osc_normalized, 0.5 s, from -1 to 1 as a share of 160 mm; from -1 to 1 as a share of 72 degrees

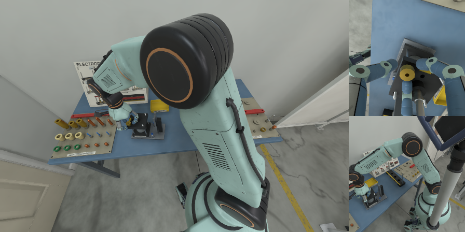R 427 269 1010, -1 0 -100, 82 -58 -1, 36, tips 0 -25 146, 23 13 146, -22 13 147. Base. Head -24 54. Camera 39 180 1520, 53 -24 -81, -41 -91 0

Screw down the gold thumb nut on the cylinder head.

[0.000, 0.000, 0.000, 0.000, 0.000, 0.000, 0.68, 0.000, 0.050, 0.000, -0.033, -0.017, 0.001, 0.037, -0.026, 0.000, 0.000, 0.000, 0.000, 0.000, 0.000]
